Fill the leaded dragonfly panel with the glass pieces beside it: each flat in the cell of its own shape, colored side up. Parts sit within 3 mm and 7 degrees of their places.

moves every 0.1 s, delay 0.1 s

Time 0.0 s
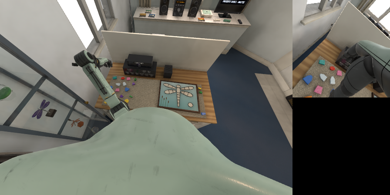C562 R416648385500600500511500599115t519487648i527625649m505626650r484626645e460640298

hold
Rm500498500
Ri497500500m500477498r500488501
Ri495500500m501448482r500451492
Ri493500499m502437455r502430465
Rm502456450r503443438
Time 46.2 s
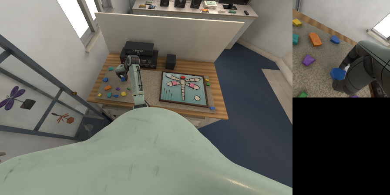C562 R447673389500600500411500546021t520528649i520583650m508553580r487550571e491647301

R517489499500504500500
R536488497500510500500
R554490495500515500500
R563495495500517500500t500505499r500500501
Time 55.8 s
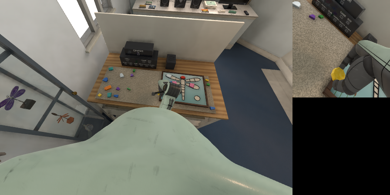C562 R530667350498600500498500600021t519528649i520582650m508554576r487551567e506663258

R569500495500515498500
R569500495499515499500
R569500496499516499500
R570500496500516498500
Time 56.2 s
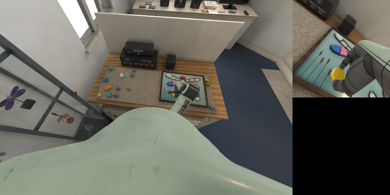C562 R561667348498600500521500598021t519528649i520582650m508554576r487551567e515662263

R570501495500515498500
R569502495500515499500
R564505496500514499500
R557509497500512498500
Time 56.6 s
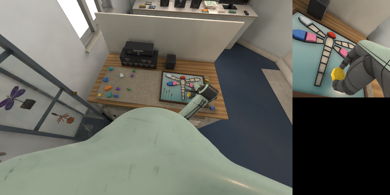C562 R587668346498600500540500592021t519528649i520582650m508554576r487551567e527658269

R539511498500509498500
R520510499500505498500
R508507500
hold
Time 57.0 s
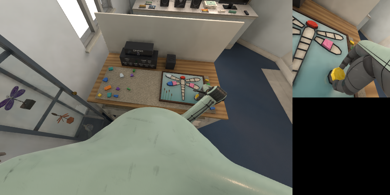C562 R605672345499600500552501585021t519528649i520582650m508554576r487551567e533656271

hold
hold
R499503499
R499506499
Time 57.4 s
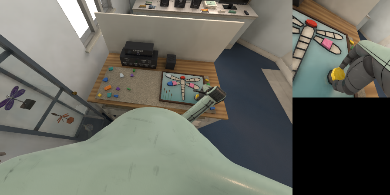C562 R606673345500600500552500585021t519528649i520582650m508554576r487551567e533656271

R499507500
R499506500
R500505500
R500505500
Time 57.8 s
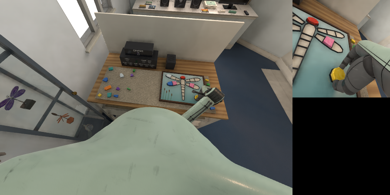C562 R605676345500600500552500585021t519528649i520582650m508554576r487551567e532656270

hold
R500502500t501508499i501493499
R500500500t500503500i500497500
Rt500499500i500501500
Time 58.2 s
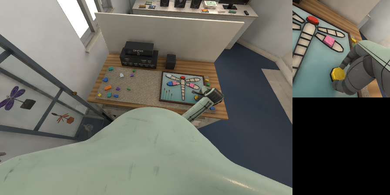C562 R605677345500600500552500585022t519528649i520583650m508554576r487551567e532657269

R500500500
Rt500499500
Rt500499500i500501500
Rt500497500i500503500
Ri500503500
hold
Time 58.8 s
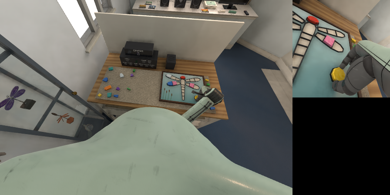C562 R605677345500600500552500585025t519526649i520585650m508554576r487551567e532657269

R500498500m500499506r500498505
R500491500m500498509r500498506
R501484499m500498509r500499506
R504484496500497500500t501500500m499500507r500499507
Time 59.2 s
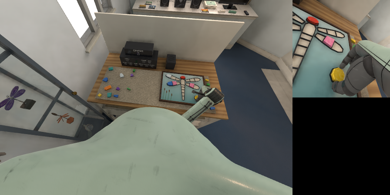C562 R605675345500600500552500585027t519524649i520587650m508553581r487549571e532656270

R510486491500494500500t500503500i500498500m499500505r500499507
R522488480500489501500t500506500i500495500
R533489469500483501500i500495500m500500502
R539494464500479500500t500501500i500498500
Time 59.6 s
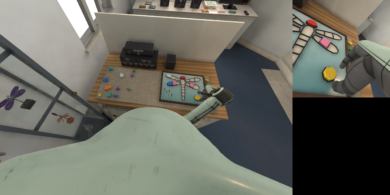C562 R611669340500600500544500590023t519527649i520586650m508552589r487548579e539654270

R541498463500478500500t500504499i500495499m500501500r500500499
R538504465500480500500t500501500i500498500r500500501
R533508469500482500500t500502500i500498500r500500501
R522510479499488500500t500505499i500495499m500500499r500500498
